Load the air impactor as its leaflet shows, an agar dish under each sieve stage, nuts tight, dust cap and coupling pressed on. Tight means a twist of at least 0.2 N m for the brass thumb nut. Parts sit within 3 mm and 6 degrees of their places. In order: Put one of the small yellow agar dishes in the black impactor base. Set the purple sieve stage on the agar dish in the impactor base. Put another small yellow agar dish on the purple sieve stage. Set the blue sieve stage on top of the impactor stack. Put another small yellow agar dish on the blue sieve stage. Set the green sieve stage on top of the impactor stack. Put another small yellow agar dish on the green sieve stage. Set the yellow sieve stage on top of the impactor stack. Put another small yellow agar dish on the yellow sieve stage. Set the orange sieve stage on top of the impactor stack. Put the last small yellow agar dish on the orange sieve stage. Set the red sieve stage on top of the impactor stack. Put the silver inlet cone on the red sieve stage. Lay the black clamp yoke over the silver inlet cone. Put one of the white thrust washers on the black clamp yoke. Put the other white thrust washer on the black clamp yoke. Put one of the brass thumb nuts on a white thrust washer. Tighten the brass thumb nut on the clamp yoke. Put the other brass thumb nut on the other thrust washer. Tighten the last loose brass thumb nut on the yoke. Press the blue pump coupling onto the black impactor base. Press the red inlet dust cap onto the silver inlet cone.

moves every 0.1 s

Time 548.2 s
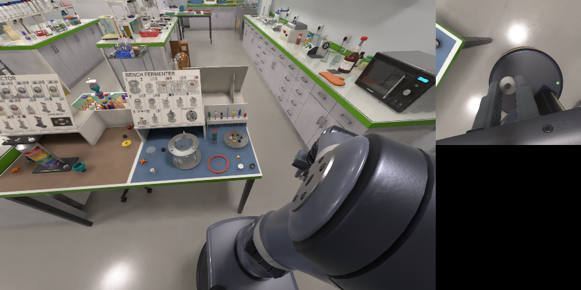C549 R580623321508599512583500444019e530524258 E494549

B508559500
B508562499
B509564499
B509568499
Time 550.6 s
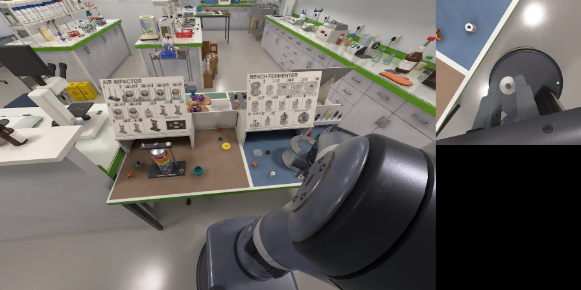C549 R580623321508599512583500444019e530523258 E494549

B505537500
B504533499
B504528499
B503523500
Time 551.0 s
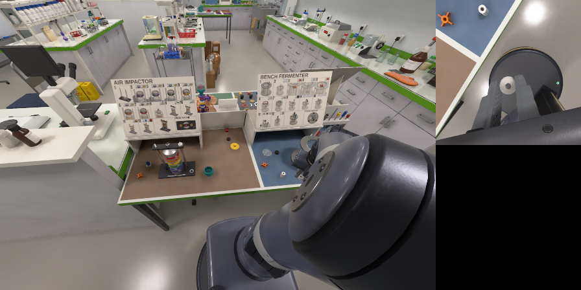C549 R580623321508599512583500444019e529523258 E494549

B502518500
B502513500
B501508500
hold
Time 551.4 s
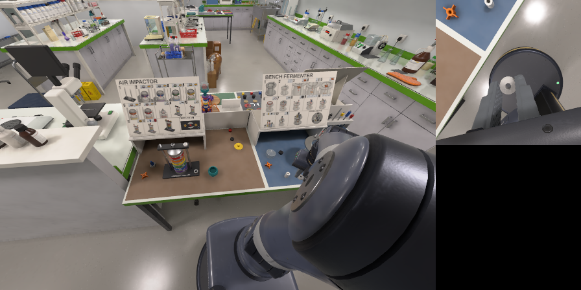C549 R580623321508599512583500444019e528523258 E494549

hold
hold
hold
R498500501
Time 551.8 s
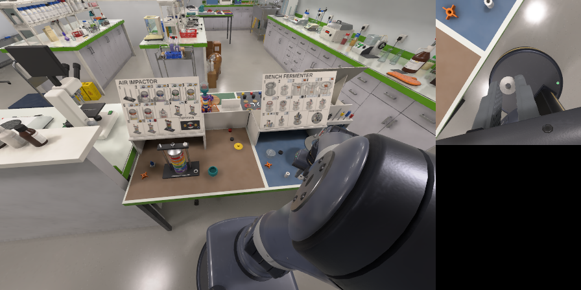C549 R580623321508599512583500444019e528524258 E494549

R488500503
R475499507
R461498511
R453498515
